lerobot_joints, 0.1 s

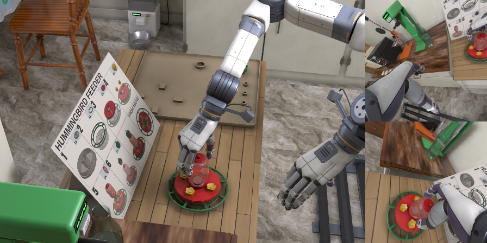R joints 97 57 -115 102 71 -37 31, 588 -248 114, -1 -1 -100, 91 42 -1, 68, tips 15 5 124, 24 88 125, 6 88 125, -10 40 66, -22 39 60. L joints 105 31 -91 127 -113 91 -84, 457 47 272, 0 0 -100, -100 0 0, 96, tips 15 12 123, 21 -106 124, 4 -106 125, -13 -107 122, -28 -104 102. Torso joints 739. Base. Camera 958 630 1099, -26 -70 -66, -94 35 0
{"right_j1.pos": 97.3, "right_j2.pos": 56.9, "right_j3.pos": -115.1, "right_j4.pos": 101.9, "right_j5.pos": 71.2, "right_j6.pos": -37.3, "right_j7.pos": 30.7, "right_grip.pos": 70, "right_thumb_x.pos": 15.1, "right_thumb_y.pos": 5.4, "right_thumb_z.pos": 124.4, "right_index_x.pos": 23.8, "right_index_y.pos": 87.8, "right_index_z.pos": 125.2, "right_middle_x.pos": 6.1, "right_middle_y.pos": 87.9, "right_middle_z.pos": 125.3, "right_ring_x.pos": -9.8, "right_ring_y.pos": 40.4, "right_ring_z.pos": 65.6, "right_little_x.pos": -21.6, "right_little_y.pos": 38.7, "right_little_z.pos": 59.7, "left_j1.pos": 104.9, "left_j2.pos": 30.9, "left_j3.pos": -91.3, "left_j4.pos": 126.5, "left_j5.pos": -112.8, "left_j6.pos": 91.1, "left_j7.pos": -84.3, "left_grip.pos": 100, "left_thumb_x.pos": 15.0, "left_thumb_y.pos": 12.0, "left_thumb_z.pos": 123.1, "left_index_x.pos": 21.1, "left_index_y.pos": -105.7, "left_index_z.pos": 124.2, "left_middle_x.pos": 4.0, "left_middle_y.pos": -106.2, "left_middle_z.pos": 125.3, "left_ring_x.pos": -12.6, "left_ring_y.pos": -106.9, "left_ring_z.pos": 121.5, "left_little_x.pos": -28.2, "left_little_y.pos": -104.4, "left_little_z.pos": 102.2, "t1.pos": 738.6, "forward.pos": 0.0, "left.pos": 0.0, "turn_left.pos": 0.0}

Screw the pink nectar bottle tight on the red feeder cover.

{"right_j1.pos": 95.8, "right_j2.pos": 57.1, "right_j3.pos": -113.3, "right_j4.pos": 96.3, "right_j5.pos": 93.2, "right_j6.pos": -34.8, "right_j7.pos": -2.7, "right_grip.pos": 70, "right_thumb_x.pos": 15.2, "right_thumb_y.pos": 4.9, "right_thumb_z.pos": 124.4, "right_index_x.pos": 23.7, "right_index_y.pos": 88.5, "right_index_z.pos": 125.2, "right_middle_x.pos": 6.1, "right_middle_y.pos": 87.8, "right_middle_z.pos": 125.3, "right_ring_x.pos": -9.8, "right_ring_y.pos": 40.2, "right_ring_z.pos": 65.2, "right_little_x.pos": -21.5, "right_little_y.pos": 38.6, "right_little_z.pos": 59.9, "left_j1.pos": 104.9, "left_j2.pos": 30.8, "left_j3.pos": -91.3, "left_j4.pos": 126.5, "left_j5.pos": -112.8, "left_j6.pos": 91.1, "left_j7.pos": -84.3, "left_grip.pos": 100, "left_thumb_x.pos": 15.0, "left_thumb_y.pos": 12.0, "left_thumb_z.pos": 123.1, "left_index_x.pos": 21.1, "left_index_y.pos": -105.6, "left_index_z.pos": 124.2, "left_middle_x.pos": 4.0, "left_middle_y.pos": -106.2, "left_middle_z.pos": 125.3, "left_ring_x.pos": -12.6, "left_ring_y.pos": -106.9, "left_ring_z.pos": 121.5, "left_little_x.pos": -28.2, "left_little_y.pos": -104.4, "left_little_z.pos": 102.2, "t1.pos": 738.6, "forward.pos": 0.0, "left.pos": 0.0, "turn_left.pos": 0.0}
